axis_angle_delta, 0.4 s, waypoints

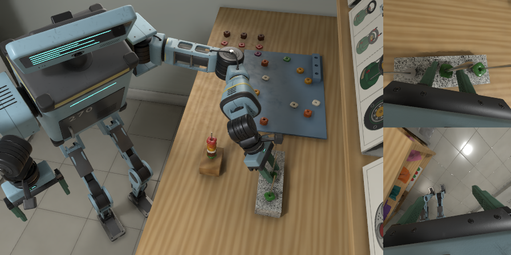R 431 -291 243, 0 0 -100, 0 -100 0, 110. L 688 328 70, 52 23 -82, 41 -91 0, 44. Base. Camera 1048 -246 1055, -53 38 -76, 62 78 -4

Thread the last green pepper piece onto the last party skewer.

right position: 0.0 0.0 0.0
left position: -0.8 -0.2 0.4; gripper: 4.8
base: 0.0 0.0 0.0
